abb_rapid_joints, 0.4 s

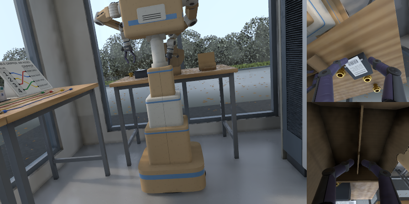R joints 70 4 -111 73 -49 -5 -23, 348 -28 876, -4 26 -96, -100 -1 4, 18, tips 0 -18 146, 0 16 146. L joints 95 48 -123 127 -58 -20 48, 309 288 986, 13 -6 -99, 42 91 0, 50, tips 0 34 146, 0 -33 147. Torso joints 662. Base. Camera -1691 -174 1004, 97 15 -20, 12 -98 -13
T_ROB_R: MoveAbsJ [70.2,3.9,-111.4,72.5,-48.9,-4.8,-23.1], vmax, fine, tool0;
T_ROB_R: g_MoveTo 17.6;
T_ROB_R: Set_thumb [0.0,-17.8,145.6];
T_ROB_R: Set_index [0.0,16.5,146.1];
T_ROB_L: MoveAbsJ [95.2,48.1,-122.8,126.5,-58.5,-20.2,47.6], vmax, fine, tool0;
T_ROB_L: g_MoveTo 50.3;
T_ROB_L: Set_thumb [0.0,34.0,145.8];
T_ROB_L: Set_index [0.0,-32.9,146.8];
Set_torso [662.4];
Set_base [0.0,0.0,0.0];

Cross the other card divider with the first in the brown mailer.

T_ROB_R: MoveAbsJ [79.3,15.8,-109.2,92.3,-55.4,-7.2,-16.4], vmax, fine, tool0;
T_ROB_R: g_MoveTo 17.7;
T_ROB_R: Set_thumb [0.0,-17.9,145.6];
T_ROB_R: Set_index [0.0,17.0,146.1];
T_ROB_L: MoveAbsJ [95.3,48.0,-122.8,126.6,-58.5,-20.2,47.7], vmax, fine, tool0;
T_ROB_L: g_MoveTo 50.7;
T_ROB_L: Set_index [0.0,-33.6,146.1];
Set_base [0.2,0.1,0.0];
